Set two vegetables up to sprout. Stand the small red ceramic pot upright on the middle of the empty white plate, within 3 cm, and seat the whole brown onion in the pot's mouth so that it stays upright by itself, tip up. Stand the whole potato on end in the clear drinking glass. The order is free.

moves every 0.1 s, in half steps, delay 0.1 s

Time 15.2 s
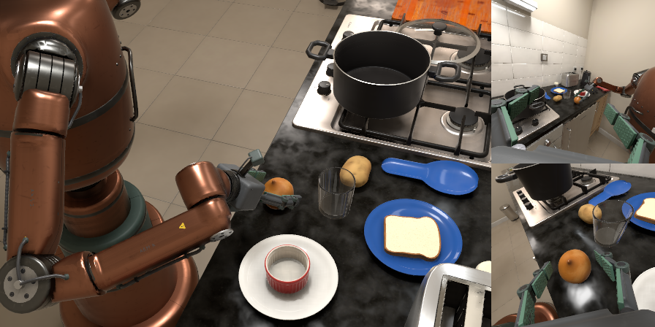C546 R504719447554566553570500429095e391700378 L472644586535508407407515466138e386699639

R498498500500500500460
R498498500500500500460
hold
R500500500
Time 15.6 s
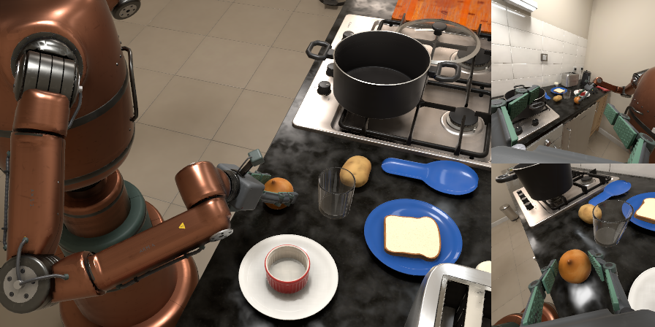C546 R503719447554566553570500429072e391699378 L472644586535508407407515466138e386699639

hold
hold
R500496500
R500488500
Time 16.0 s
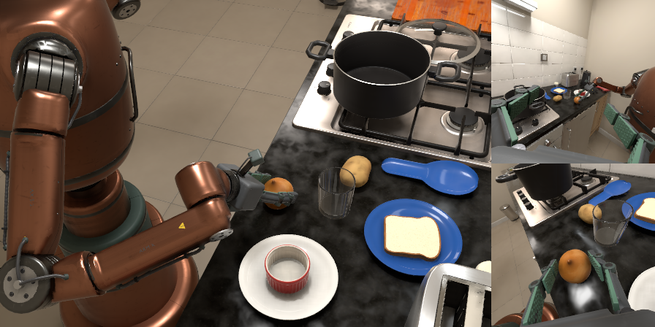C546 R503719447554566553570500429071e391699378 L472644586535508407407515466138e386699639

R500472498
R501454496500504500500
R500436488500510500500
R500420480500518500500
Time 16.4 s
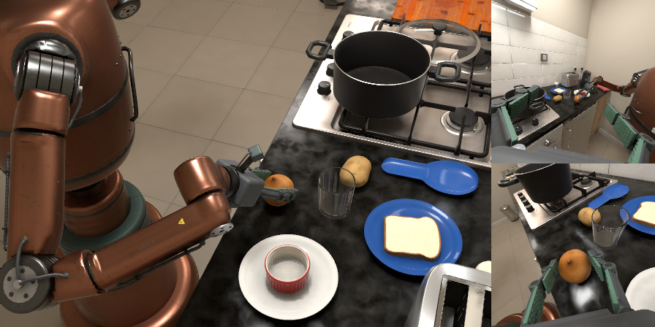C546 R504713446555566552569500427071e393697376 L472644586535508407407515466138e386699639

R501414472500524500500
R502420468500526500500
R503436472500524500500
R502454478500520500500
